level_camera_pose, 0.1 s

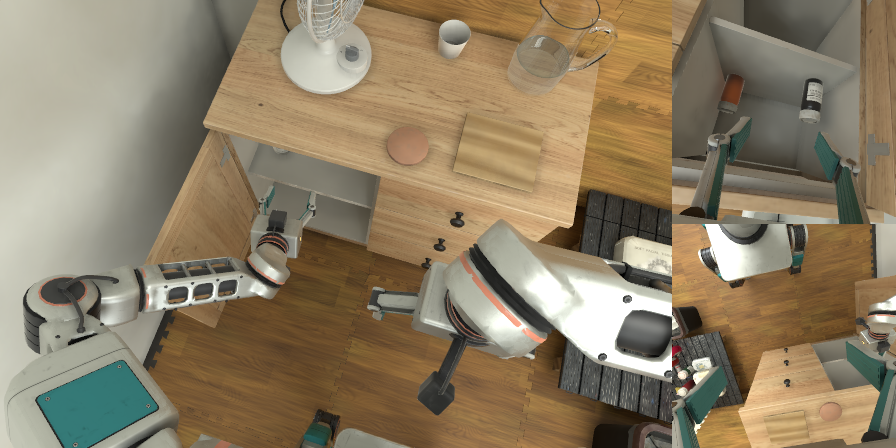R 126 610 71, 0 100 0, -96 0 30, 144. L -112 1039 423, 12 55 83, -99 -1 15, 84. Camera 1264, -1 95 32, 100 1 0
R531653268500600500404500530144 L472760356512555583401499515084

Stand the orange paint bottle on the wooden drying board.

R531653268500600500405500530144 L474761358507553584400500509084
